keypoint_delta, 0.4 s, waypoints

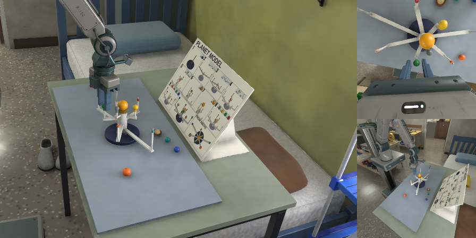R -184 720 1133, 0 100 0, 66 0 -75, 29. Base. Camera 865, 5 56 83, 100 -9 0

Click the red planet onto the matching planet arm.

R493476522497500505503500497 B500500500
